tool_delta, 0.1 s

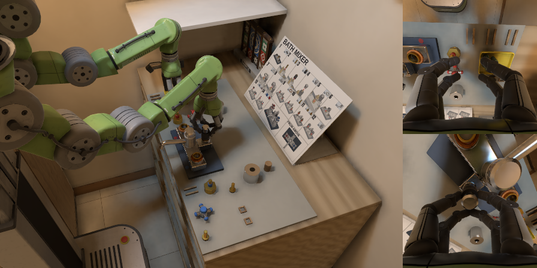R 21 800 798, 0 100 0, -94 0 35, 24, tips 18 -20 146, 18 20 146, -18 5 141, -18 -5 141. L -113 771 973, 0 100 0, -33 0 95, 37, tips 19 26 147, 18 -26 146, -18 -26 147, -18 26 147. Base. Camera 896, 0 72 69, 100 0 0

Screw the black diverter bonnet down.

R501493499500499543485t500516494i500478492m500491497r500509497 L500500500500500500501t500500500i500500500m500500500r500501500 B500500500
